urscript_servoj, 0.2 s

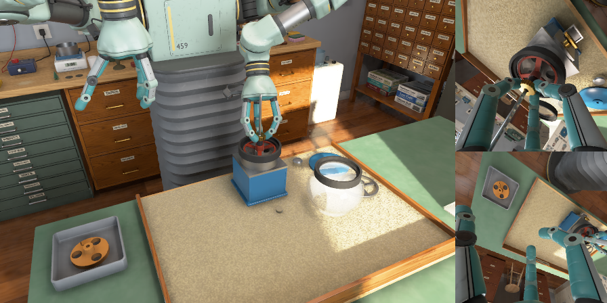R joints 112 41 -91 96 -117 126 99, 498 -223 1135, 0 0 -100, -6 100 0, 82, tips 0 -101 137, 20 12 146, -20 11 146. L joints 111 23 -123 133 -144 75 -95, 453 67 962, 46 -13 -88, -85 22 -47, 15, tips 0 12 145, 17 -15 148, -13 0 143. Torso joints 380. Base. Camera 1119 -246 1393, -80 26 -55, 33 94 -3
servoj([1.9469, 0.7120, -1.5890, 1.6700, -2.0391, 2.1951, 1.7240]) # right
rq_move(107) # right
set_thumb([0.000, -0.101, 0.137]) # right
set_index([0.020, 0.012, 0.146]) # right
set_middle([-0.020, 0.011, 0.146]) # right
servoj([1.9407, 0.4035, -2.1390, 2.3201, -2.5201, 1.3015, -1.6635]) # left
rq_move(228) # left
set_thumb([0.000, 0.012, 0.145]) # left
set_index([0.017, -0.015, 0.148]) # left
set_middle([-0.013, 0.000, 0.143]) # left
set_torso([0.380])
set_base([0.000, 0.000, 0.0000])

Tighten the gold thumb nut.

servoj([1.9470, 0.7128, -1.5883, 1.6725, -2.0390, 2.1950, 1.7258]) # right
set_index([0.020, 0.011, 0.146]) # right
servoj([1.9476, 0.4065, -2.1354, 2.3280, -2.5113, 1.3024, -1.6655]) # left
rq_move(238) # left
set_thumb([0.000, 0.012, 0.144]) # left
set_index([0.017, -0.014, 0.148]) # left
set_middle([-0.013, -0.001, 0.143]) # left
set_base([0.000, 0.000, -0.0003])
